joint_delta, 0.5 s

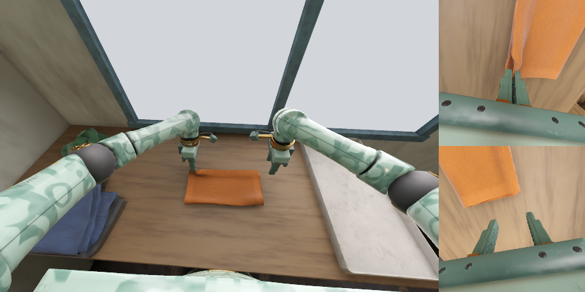R joints 59 32 -66 93 98 -115 2, 478 -172 892, 0 0 -100, 100 -1 0, 50. L joints 64 16 -75 60 109 -112 -12, 489 131 833, -28 0 -96, -96 1 28, 3. Torso joints 371. Base. Head 3 50. Camera 132 4 1403, 64 3 -77, 5 -100 0

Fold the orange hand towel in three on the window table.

L516545485629546467603497 B500500500
